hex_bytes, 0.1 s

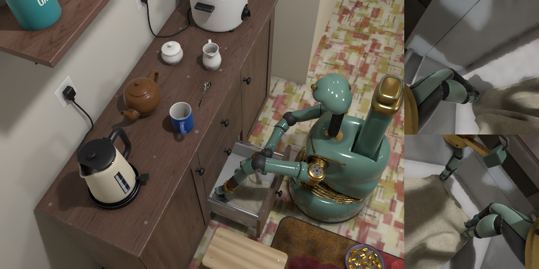R 46 1919 1008, -1 100 -1, -98 0 21, 0, tips 11 33 106, 19 40 105, 3 43 106. L -78 1943 886, 14 99 0, 99 -14 1, 0, tips 11 -36 105, 17 -43 106, 4 -42 106. Camera 2068, -8 84 54, 100 10 0

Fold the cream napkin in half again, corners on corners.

800800800800800800FFF8008008008008008008008008008017F2802800800800FFF800800800800800800800800800
